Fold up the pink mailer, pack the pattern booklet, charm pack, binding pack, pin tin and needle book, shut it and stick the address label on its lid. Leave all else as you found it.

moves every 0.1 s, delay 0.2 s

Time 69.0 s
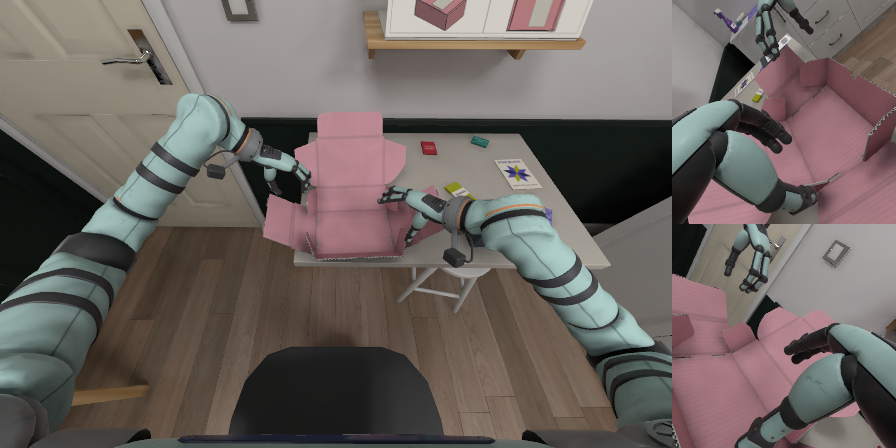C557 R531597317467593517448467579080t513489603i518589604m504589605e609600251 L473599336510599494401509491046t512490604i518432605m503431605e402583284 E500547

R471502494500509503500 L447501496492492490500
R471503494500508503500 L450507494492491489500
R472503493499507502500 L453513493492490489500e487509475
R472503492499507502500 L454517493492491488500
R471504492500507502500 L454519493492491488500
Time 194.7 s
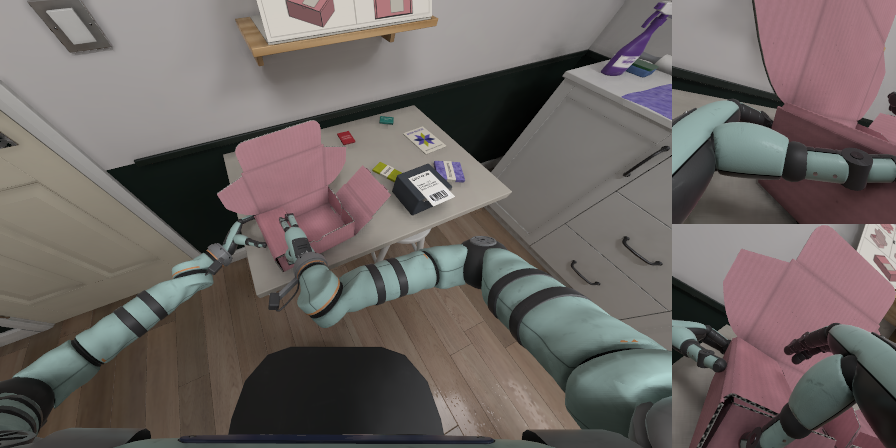C557 R471615314461580546486446583080t513492602i518589604m503589605e565594289 L453630329591529529520530407073t569516583i516428606m503433605e384600235 E500547

R501503504486504498500e495501500 L502499499504498503500
R501503504485505498500e494500500 L502499498504498503500
R501503504486504499500e495499501 L502499498505498503500
R500502504487502499500 L502499499505499503500
R500502503488500499500 L502500499505499503500
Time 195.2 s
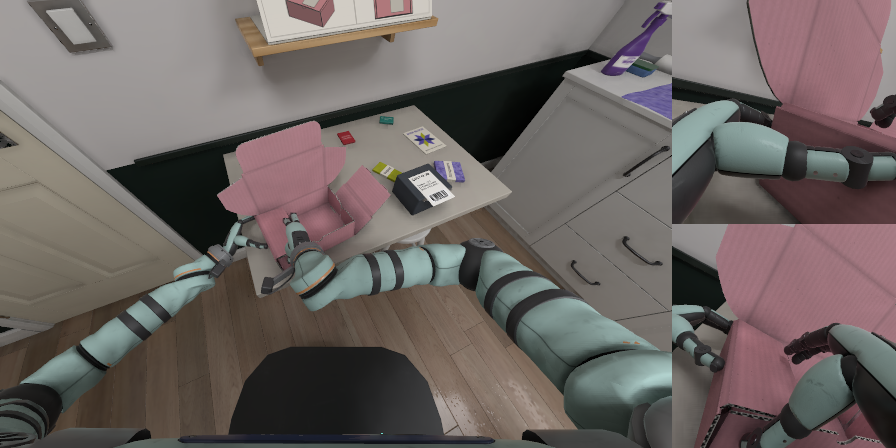C557 R471618315466590529491466594080t512492602i518589604m503589605e563595288 L453630329589531533521537409073t570516582i516428606m503434605e386603233 E500547

R500503503488500499500 L502499499505499504500
R501503503489499500500t503502500
R501502501490498501500
R500503501490498501500t503502501
R500503501491498501500
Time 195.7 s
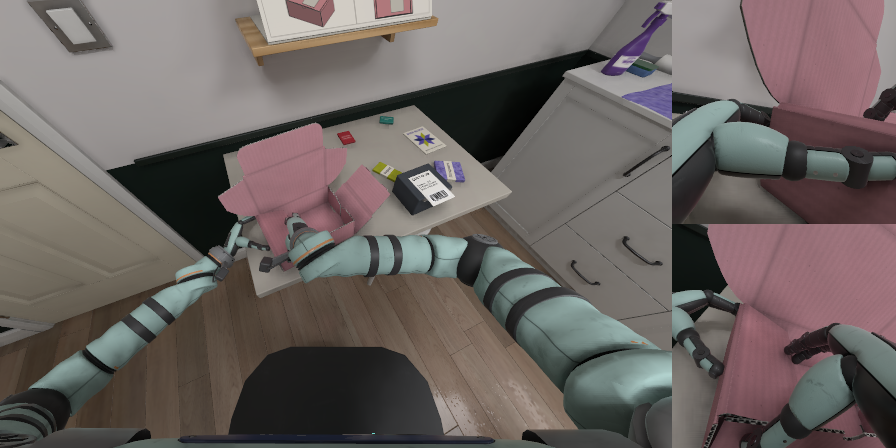C557 R471621317467594508490488599080t512492602i518589604m503589605e563593289 L453631330587532536520544412072t570516582i516428606m503435605e388605231 E500547

R500501500494499501500t503502501e502494504
Rm500501501
hold
hold
Rm500499500
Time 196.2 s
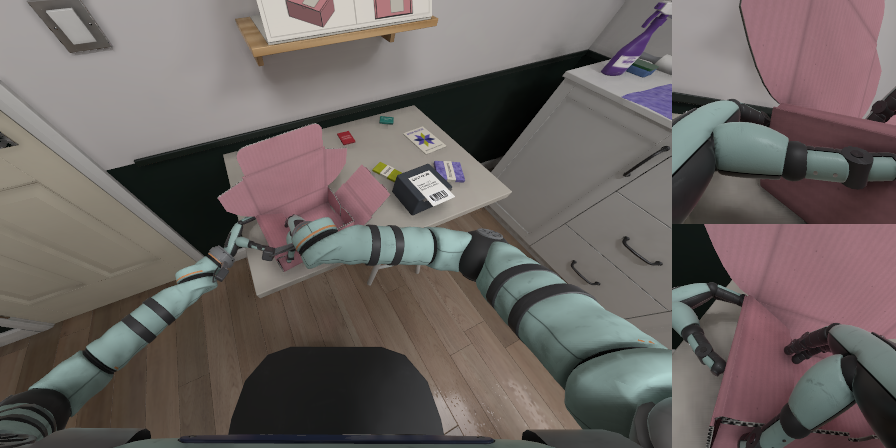C557 R471622317466594496487499599080t513492602i518589604m503590606e564591291 L453631329587532536520544412072t570516582i516428606m503435605e388605231 E500547

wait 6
Rm500499499
hold
hold
hold
hold
hold
Rt503502500
hold
hold
Rm500500501
hold
hold
hold
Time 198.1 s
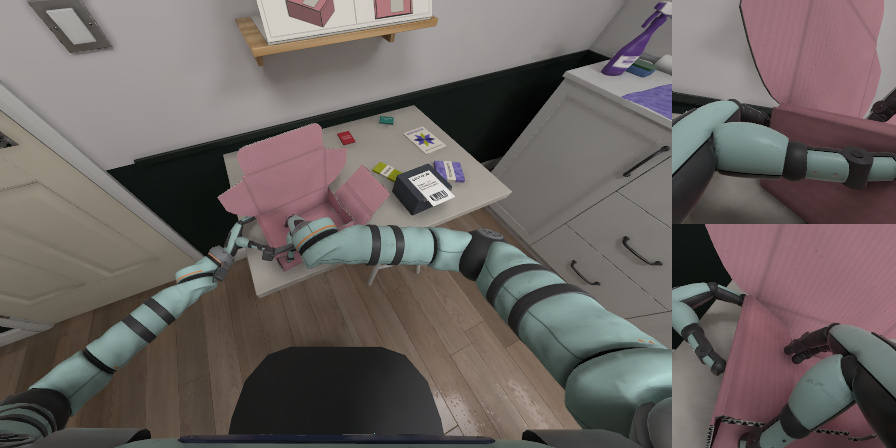C557 R471622317466594496487499599080t513492602i518589604m503589605e564591291 L453631330587532536520544412072t570516582i516428606m503435605e388605231 E500547

hold
hold
Rm500501500
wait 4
R500500500496498501500m500499500
R499502500492496501500
R499502500492496501500
R500502500491496501500
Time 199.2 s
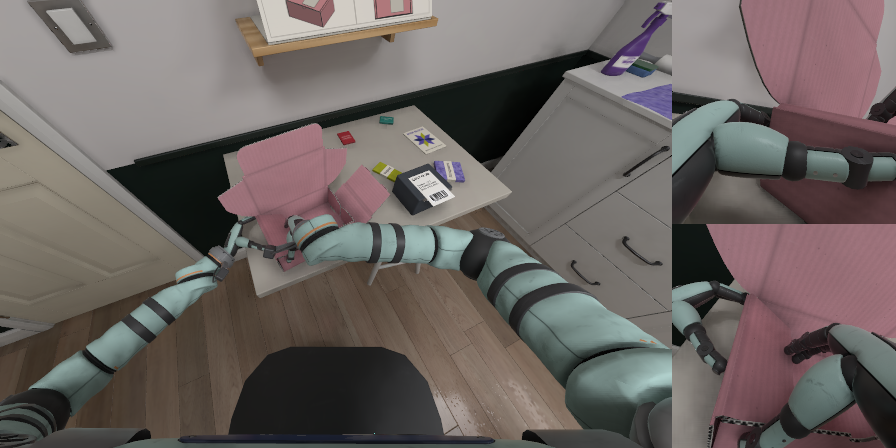C557 R471623317465593491485504599080t513492602i518589604m503590605e564590291 L453631330587532536520544412072t570516582i516428606m503435605e388605231 E500547

R499502499491495501500
R498502499491495501500
R498501499491495501500
R498502499491494502500
R498502498491493501500t501501501i500499501
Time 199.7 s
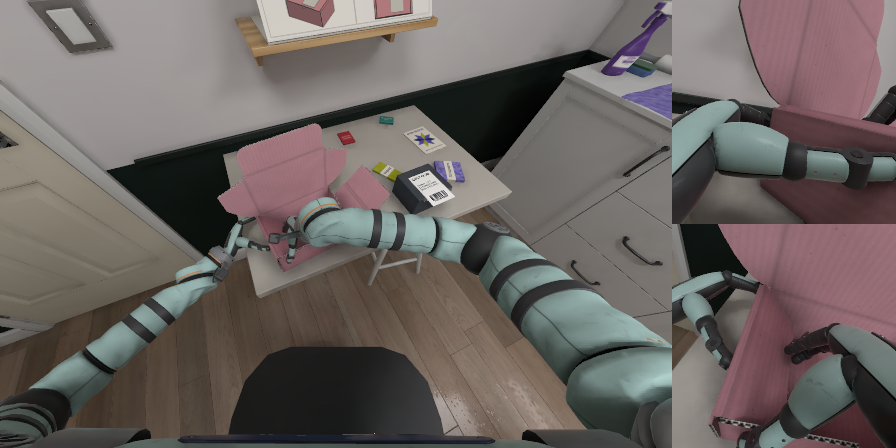C557 R469625316466590473476520595080t514492602i518590604m503589605e565588292 L453631329587533536520544412072t570516582i516428606m503435605e388605231 E500547

R498502498492493500500
R497501498493493500500i500497501
R497501498494493500500
Rt500503500
R500500499499499500500
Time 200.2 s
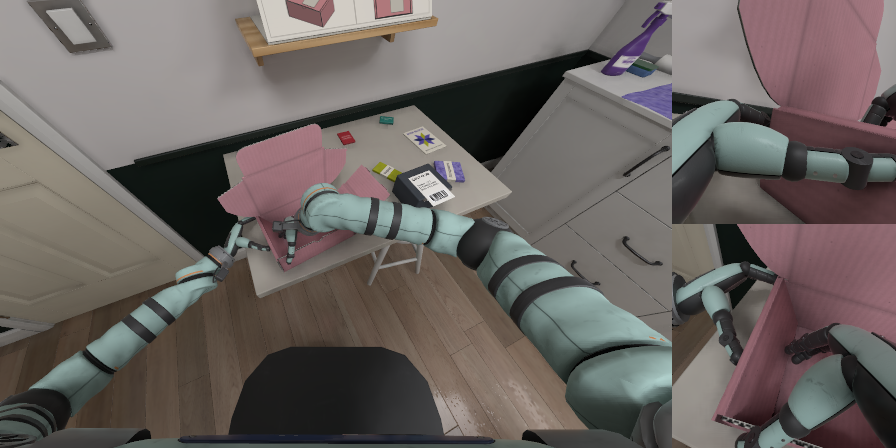C557 R468626315470584455464533587080t514490602i517590604m503589605e564586294 L453631329587533536520544412072t570516582i516428606m503435605e388605231 E500547

Ri501498500
R500499499i501497500
Ri501496501
Ri501495502
Ri500494502
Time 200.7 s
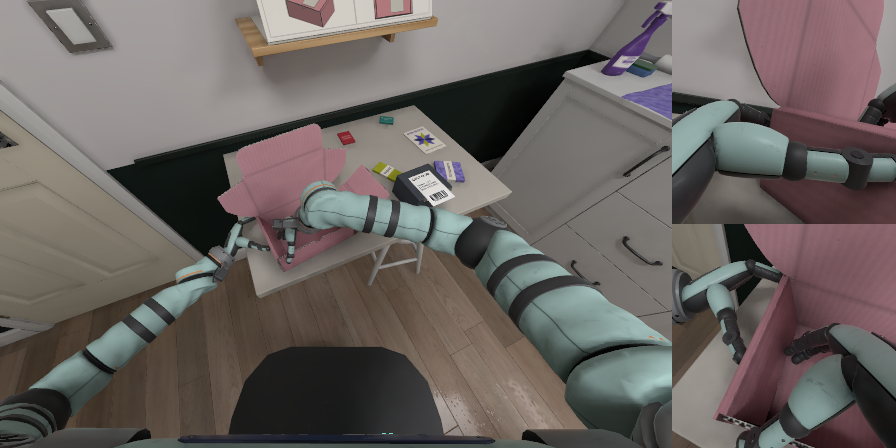C557 R467627315470583453462535586080t514492602i517588604m503589605e563586294 L453631329587533536520544412072t570516582i516428606m503435605e388605231 E500547

Ri500494502
Rt499502500i500494501
hold
hold
Rt500502501i501497501
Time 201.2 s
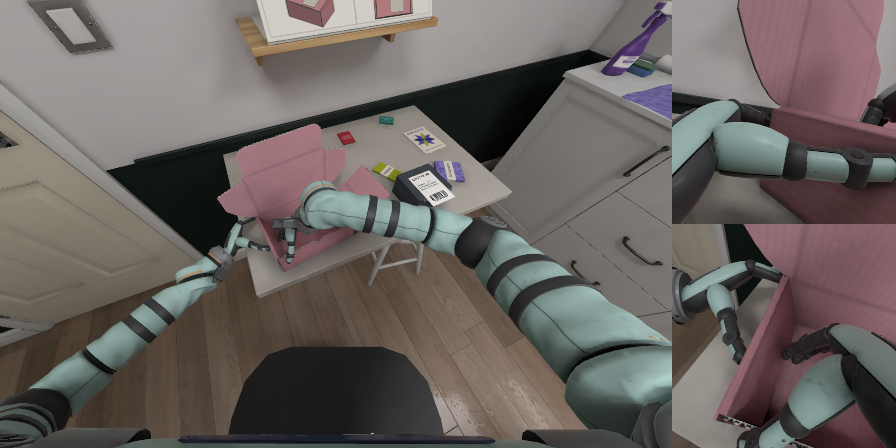C557 R467627315470583453462535586080t514492602i517582606m503589605e563586294 L453631329587533536520544412072t570516582i516428606m503435605e388605231 E500547

Ri501496501
hold
Ri500498501
Ri500499500
hold
Ri500501499
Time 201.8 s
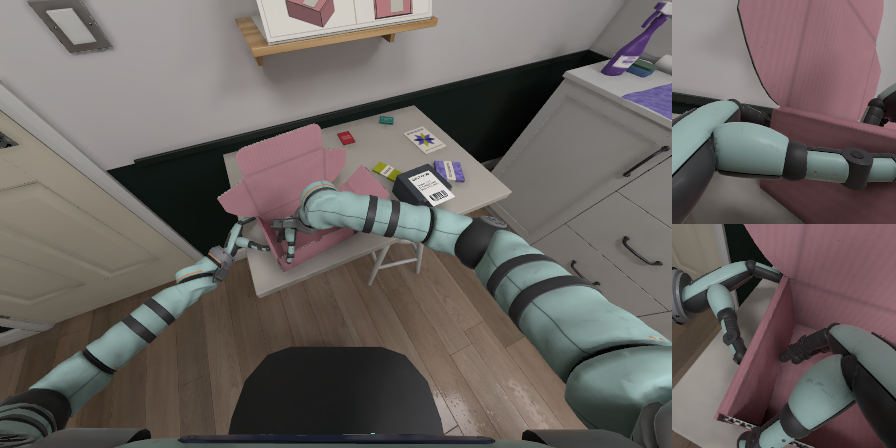C557 R467626315470583453462535586079t514492602i518579607m503589605e563586294 L453631329587533536520544412072t570516582i516428606m503435605e388605231 E500547

hold
hold
Ri500499501
hold
Ri501500500
Ri501501499
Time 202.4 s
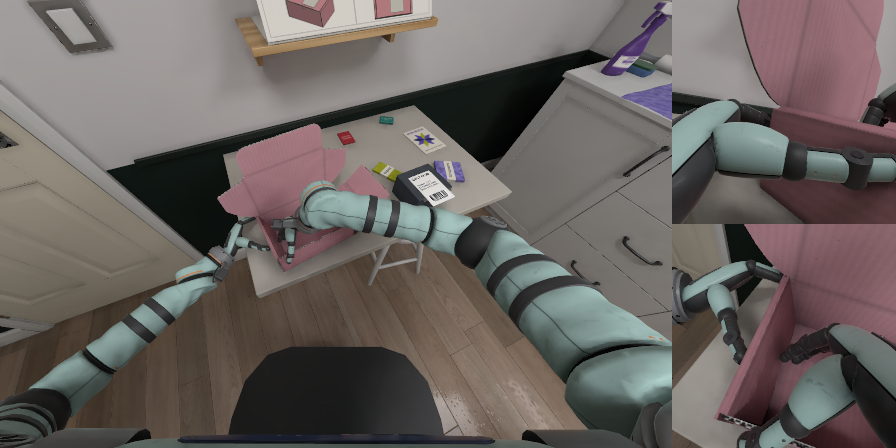C557 R467626315470583453462535586079t514492602i517579607m503589605e563586294 L453631330587533536520544412072t570516582i516428606m503435605e388605231 E500547

Ri501502499
hold
Ri501502500
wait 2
R499501499498495499500i500499500
R497502498495489499500
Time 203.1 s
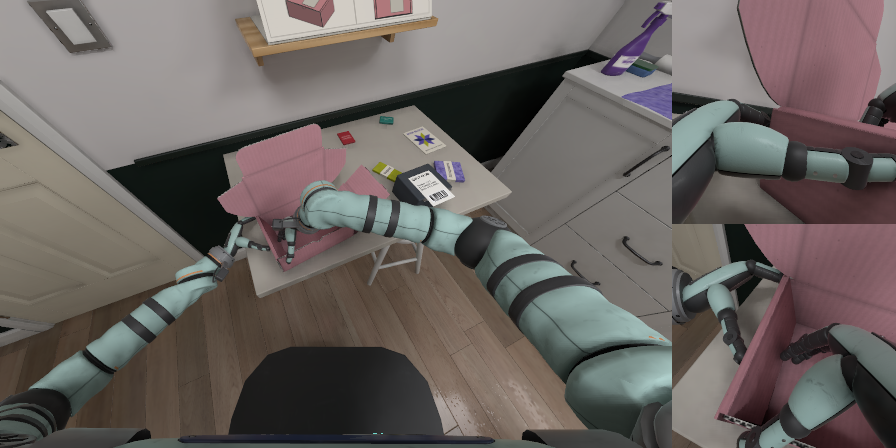C557 R467626315471583453462535586080t514492602i518581606m503589605e563586294 L453631330587533536520544412072t570516582i516428606m503435605e388605231 E500547

R496501497495488499500i500499500
R496500496498488500500i500498501
R496499496500489500500
R497498497501491501500t499502500 Lt501499500m500496501
R498499497 Lt503498498m500494501
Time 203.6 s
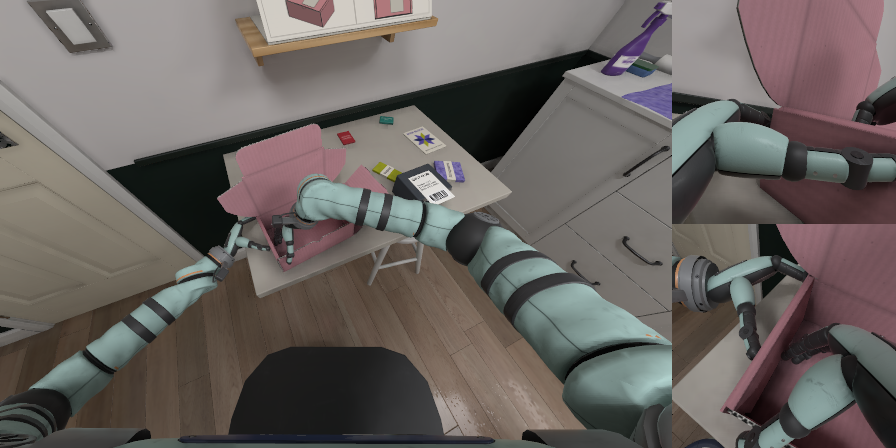C557 R466627313481581444447540575080t515492602i517582606m503589605e559584295 L453631330587533536520544412072t569516582i516428606m503435605e388605231 E500547

R499499497500498500500t498502500i503498500 Lm501492501
Ri503499500 Lt502498499m500498500
Lm500502499
Rt497502500i504499500 Lt500499501
hold
hold
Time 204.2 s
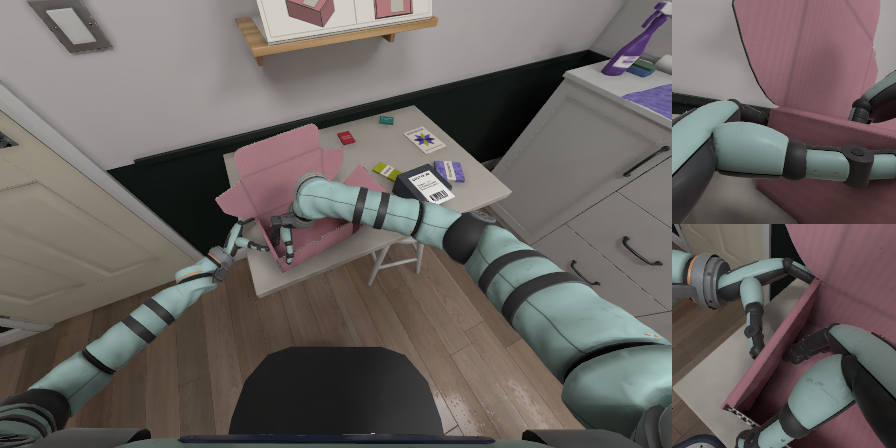C557 R465627313485581444443539572080t515492602i516581606m503589605e557584295 L453631329587532536520544412075t571516581i516428606m503431605e388605231 E500547

Ri504497501
Ri504496502
hold
Rt497502501i504497501
Ri504498500
Ri504499500
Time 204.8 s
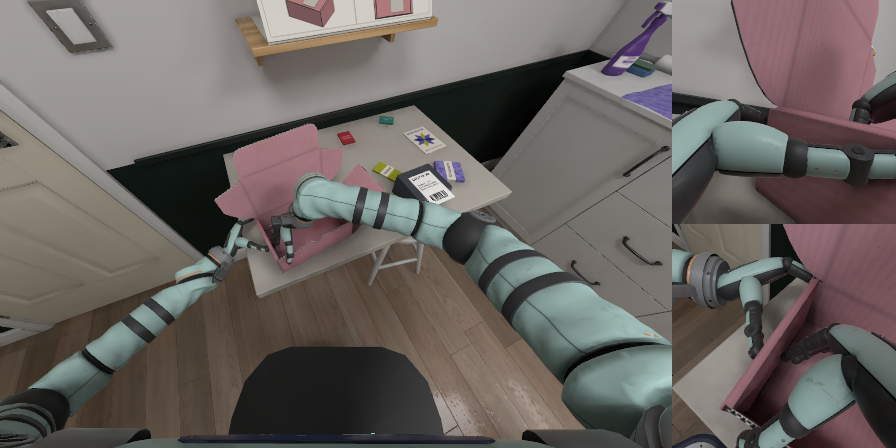C557 R465627313485581444444540573080t515492602i517580607m503589605e557584295 L453631329587532536520544412075t572517581i516428606m503431605e388605231 E500547

Ri505500500
Rt496503500
hold
Ri504500500
hold
Rt496502500
hold
hold
Ri504501500
Rt496502500
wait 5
Rt496502500
Ri504502499
hold
hold
hold
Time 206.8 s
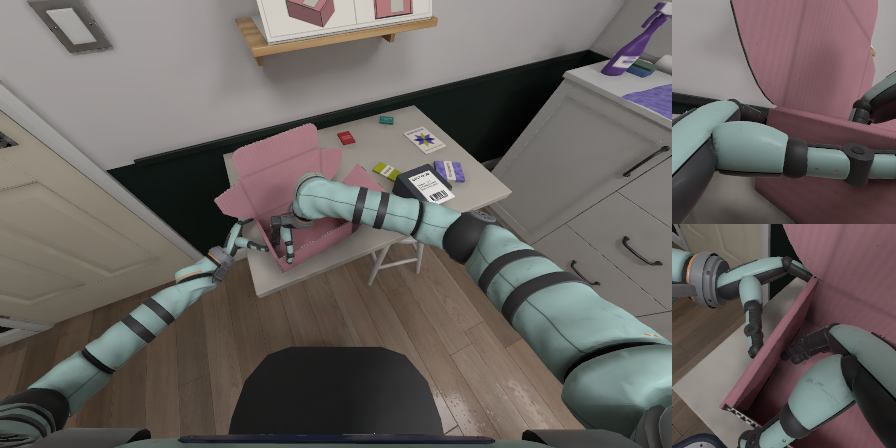C557 R465627313485581444444540573080t513493602i518581606m503589605e557583296 L453631329588532536520544412075t572517581i516428606m503431605e388605231 E500547

Ri504501500
Ri504500501
Ri504499501
Ri503498501
Ri503499500
hold
Ri504500500
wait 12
Ri503500500
hold
hold
hold
Ri503499500
hold
hold
Ri503498501
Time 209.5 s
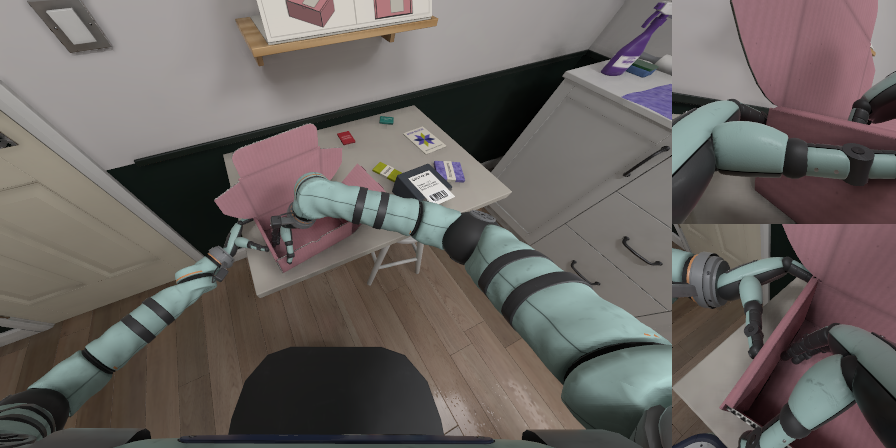C557 R465627313485581444444540573080t513493602i517581606m503589605e557583296 L453631329588532536520544412075t572517580i516428606m503431605e388605231 E500547

Ri503497501
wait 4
Ri504498501
hold
Ri504498500
Rt496502501i504499500
Ri504500500
hold
R499501498498497501500
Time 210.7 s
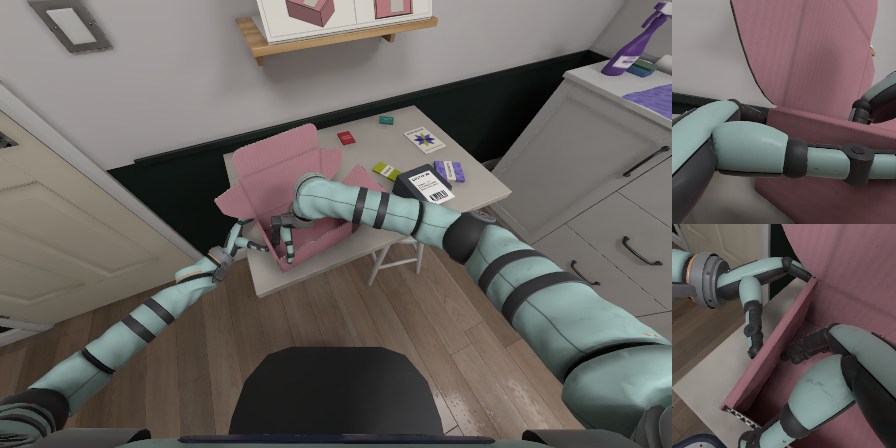C557 R465627313485581444444540573080t513492602i518581606m503589605e557583296 L453631329588532536520544412075t572517580i516428606m503431605e388605231 E500547

R499503497496496500500
R500506496495496499500t497503500 Lm500501500
R500508495495498500500i503499500
R500507495
Rt494504500
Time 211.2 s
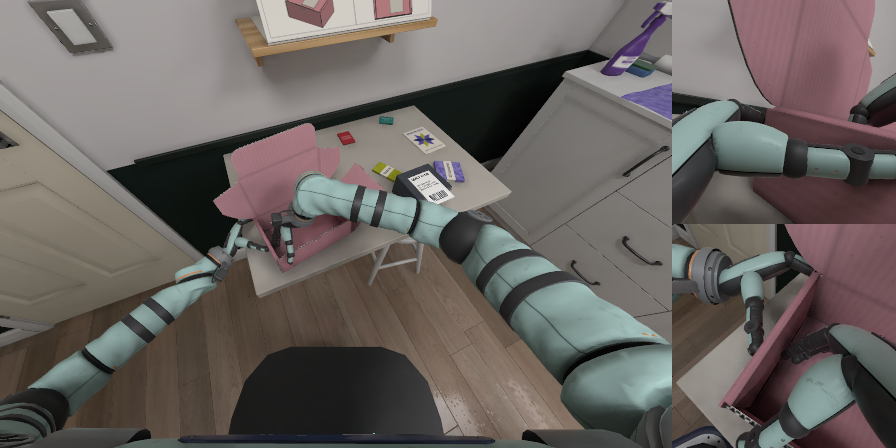C557 R465628313487578439443544569080t515491602i517582606m503589605e556583296 L453631329588532536520544412075t572517580i516427606m503432605e388605232 E500547

hold
Rt493504500m500501500
hold
Ri503498500
Rt492504500m499501500
Ri503497501
Ri503496501
Ri503495501
Ri503495501
Rt492505501i503494502
Ri503493502m499502500
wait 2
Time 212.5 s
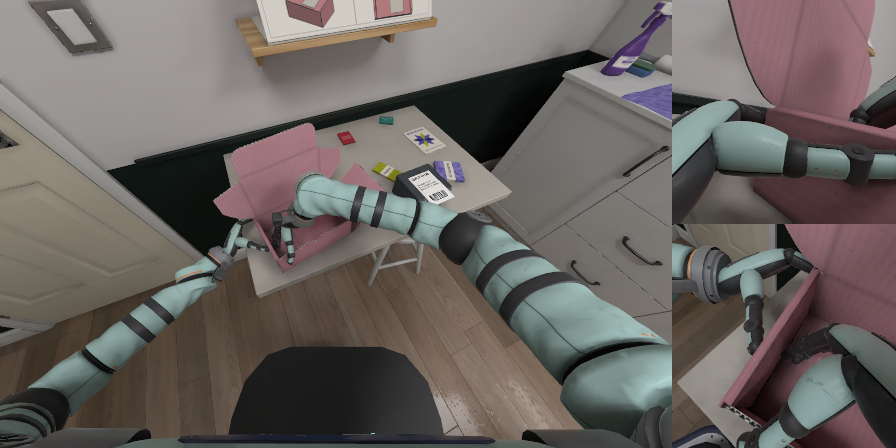C557 R465628313487578439443545569080t514491602i517582606m504589605e556584296 L453631330588532536520544412075t572517580i516427606m503432605e388605232 E500547

Rt492507501i504494501
hold
Ri504495501
hold
Rt492507501
Rt492506500
Ri504495501
Rt492506500m499501501
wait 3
Ri504496501
Rt492504500
hold
hold
Ri505497500
hold
Rm498501499
Rt493505500
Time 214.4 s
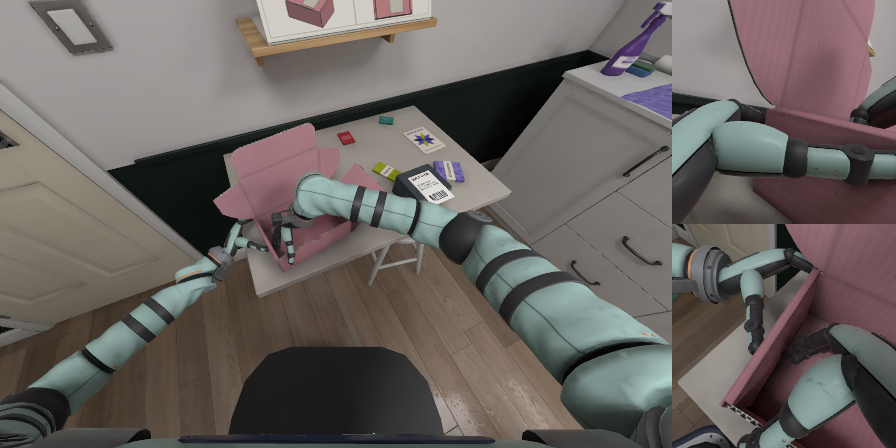C557 R465628313487578439443545569080t513490602i517582606m504590606e556583296 L453631330588532536520544412075t572517580i516427606m503432605e388605232 E500547

Ri504496501
Ri504495502
Ri504494501
Ri504495501
hold
Rm499502500
hold
Rm500502501
Ri504495501
hold
Ri504494501
hold
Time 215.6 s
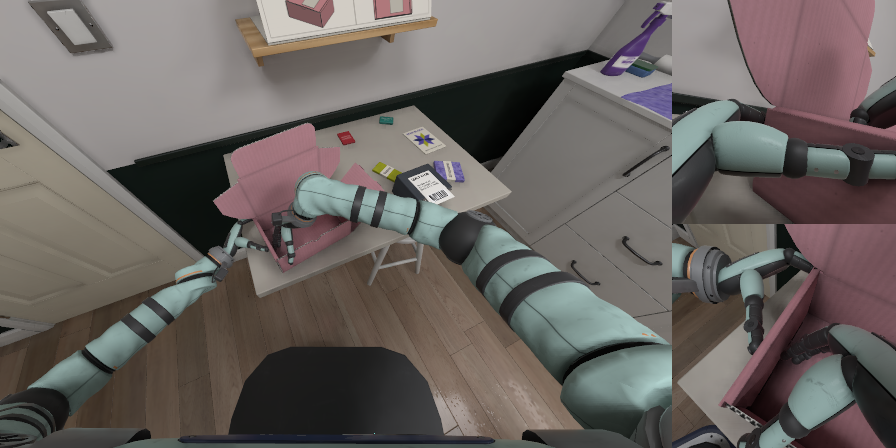C557 R465628313487578439443545569080t513491602i518581606m503589605e556584296 L453631330588532536520544412075t572517580i516427606m503432605e388605232 E500547

hold
L501498501495503499500
L500497502490507497500
L498497502488508496500t501498500
Rm499503499 L496497502488508496500t503498498
Ri503494501 L496497502488508496500
L496497502488509496500
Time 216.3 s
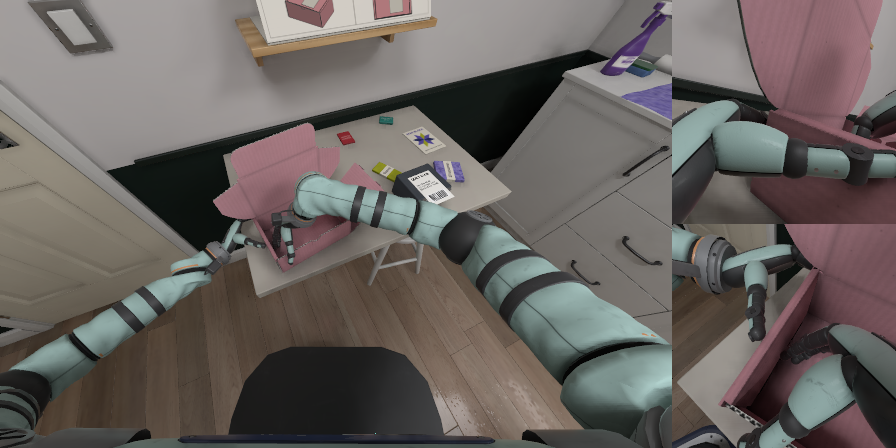C557 R465628313487578439443545569080t513491602i518581606m504589606e555584296 L453630330592532525514532406073t572516581i516428606m503432605e382597239 E500547

Rt493504501 L496497501488509496500
Rt494504501 L497497501489508497500i500502500
Rt494505501i502494501m498502500 L498497501493505498500
Li500501500
Rt495506501
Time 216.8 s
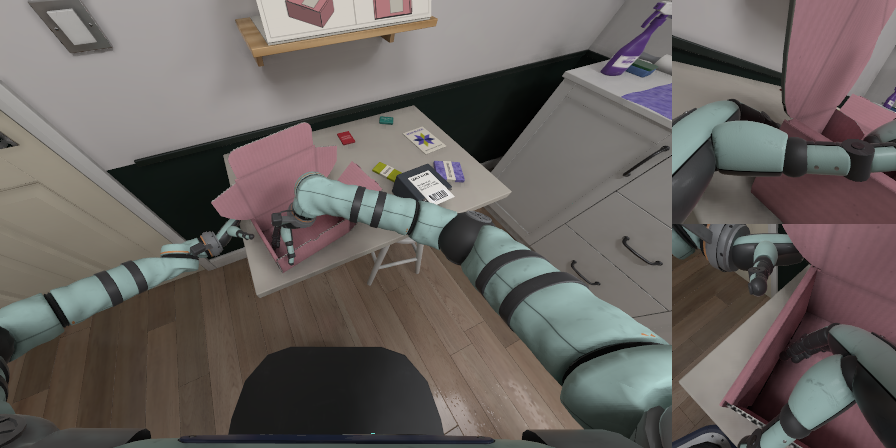C557 R465628312487578438443545569080t512489602i518580606m504590605e555584296 L451629330596527503500510401071t574514579i517430606m503432605e376582252 E500547

Rm497501500
Rt495505500 Li500501500
Li500502500
Rt495505500i501496501m497500500 L500499500
L499500501
Rt496504500 Li501502500
Ri501498500 L500499500
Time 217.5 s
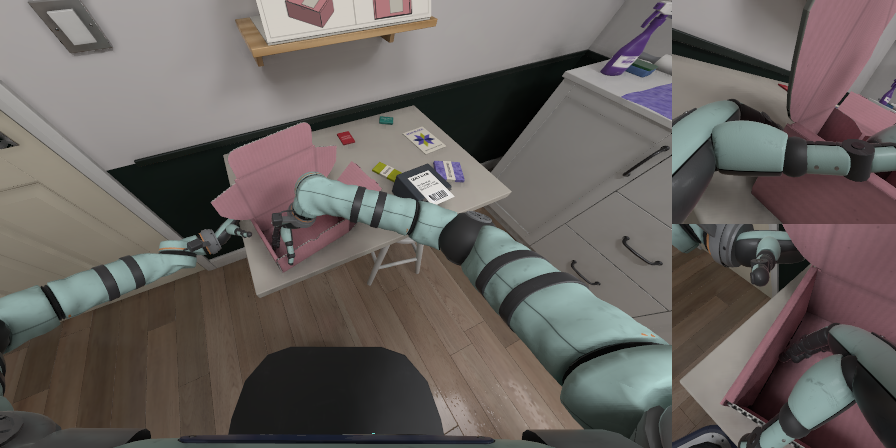C557 R465628312487578438442544569080t512491602i518579607m504590605e555584296 L450629330596527501499508400070t574514579i517431606m503432605e376581254 E500547

Rt496503501
Ri502499500m497500501 Li500501500
Ri502500500 Lt491501507
Lt486496513
Lt486495512i500501500
R500505498i501500500m497499500 Lt486496510
Lt486499507
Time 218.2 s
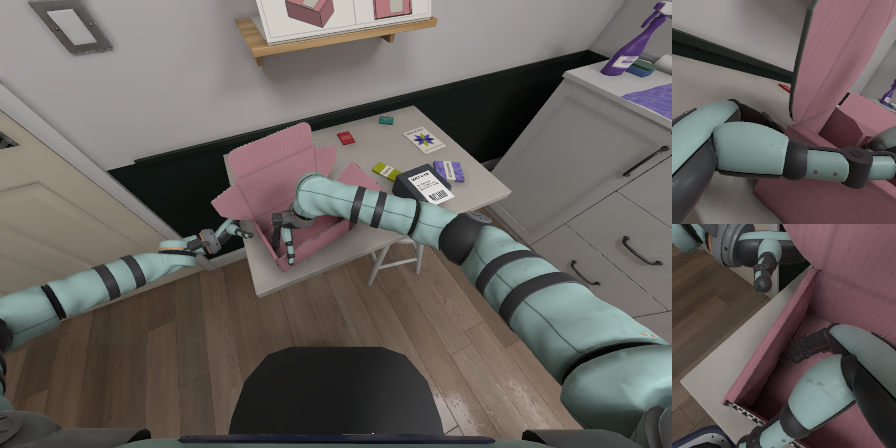C557 R465628312487578438442544568080t513490603i518579606m504591605e555584296 L450629330596527501499508400070t567515585i517433606m503432605e376581254 E500547

Ri501500500 Lt485501506
Lt485501505
Rm497499500 Lt485501505
Rt497505500 Lt484500504
Rm498499501 Lt485500503
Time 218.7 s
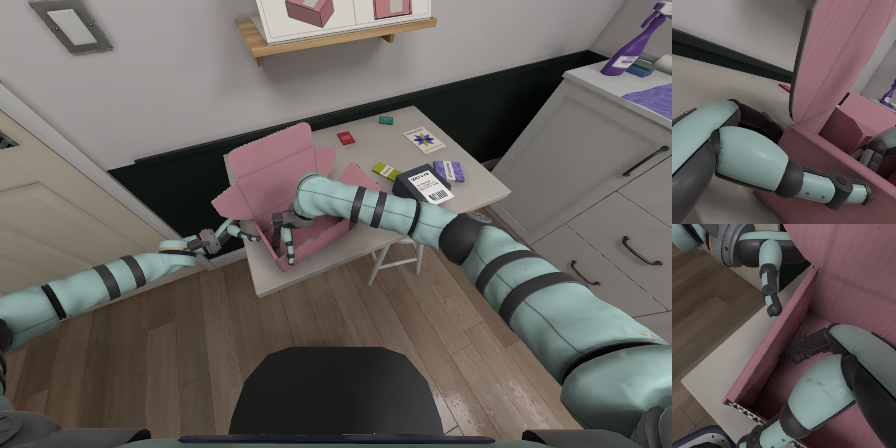C557 R465628312487578438442544568080t512490603i518579606m503590605e555584296 L450629330596527501499508400067t544511598i517433606m503432605e376581254 E500547

Ri501501500 Lt485499502
Ri501501500 Lt487499501
Li500502500
Rm499500500
Ri501502499
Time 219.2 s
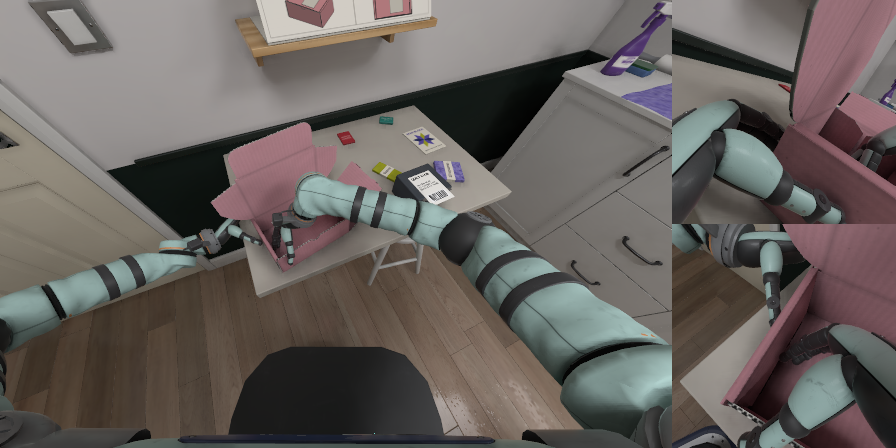C557 R465628312487578438442544568079t513492602i518579606m502589605e556584296 L450629330596527501499508400066t521511603i517433606m503432605e376581254 E500547

hold
Ri501502500
Ri501500501m500500501
hold
Ri501501500
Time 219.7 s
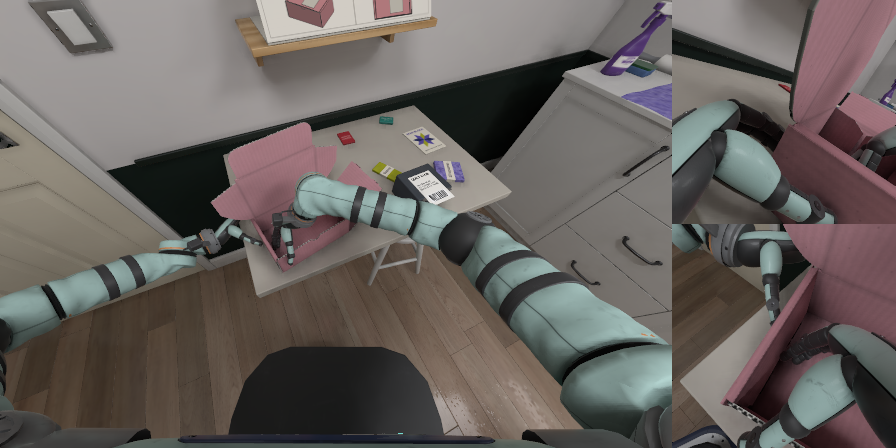C557 R465628312487578438442544568080t513492602i518580606m503589605e556584296 L450629330596527501499508400066t517511603i517433606m503432605e376581254 E500547

Ri500502499
Rm499501500
Ri500503499
hold
Ri500501500
Rm499502500
hold
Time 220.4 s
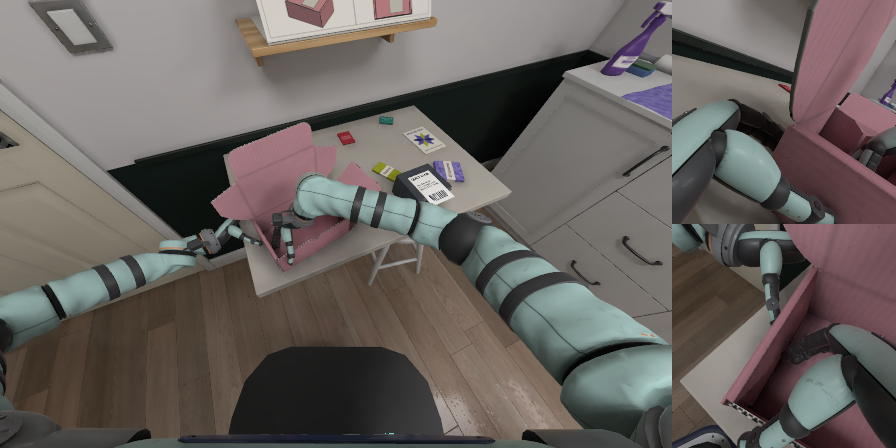C557 R465628312487578438442544568080t513492602i517581606m503589605e555584296 L450629330596527501499508400066t517511603i517433606m503432605e376581254 E500547

Ri501500500m500502500
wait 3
Ri501499500
Rm499503499
Rt495503501i500498501m499503500
R500504498499499500500i500497501
Ri500498501
hold
R500505498i501500500
Rt496505500 L500499500497501499500
